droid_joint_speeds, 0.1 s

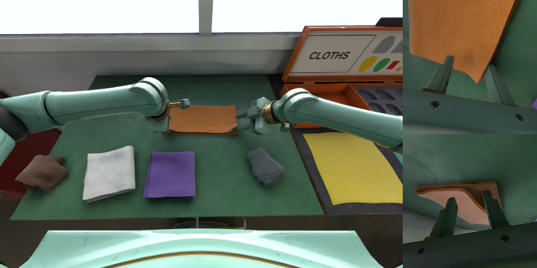R joints 72 55 -81 113 84 -50 165, 507 -141 835, 32 55 -77, -95 17 -27, 40. L joints 82 36 -88 113 86 -101 20, 502 130 831, 31 0 -95, -95 -1 -31, 48. Torso joints 258. Base. Head 0 57. Camera 170 0 1279, 54 0 -84, 0 -100 0

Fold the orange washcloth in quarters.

[0.16, 0.01, 0.00, -0.22, 0.76, -0.22, -0.61, 0.59, 0.12, -0.06, 0.04, -0.22, 0.49, -0.07, -0.18, 0.47, 0.000, 0.000, 0.000, 0.00, 0.00, 0.00]
